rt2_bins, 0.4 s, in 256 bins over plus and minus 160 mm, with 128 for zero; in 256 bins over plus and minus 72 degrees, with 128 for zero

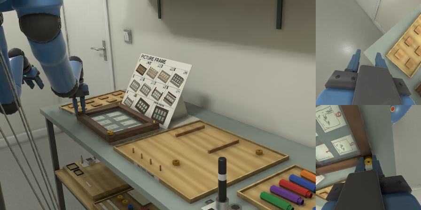R 435 242 906, 0 0 -100, -96 29 0, 24. L 394 576 981, 49 29 -82, 51 -86 0, 46. Base. Camera -427 -1257 1470, 64 70 -31, 73 -68 -5

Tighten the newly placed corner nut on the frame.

0 128 128 128 128 128 128 151 128 128 128 128 128 128 130 128 128 128
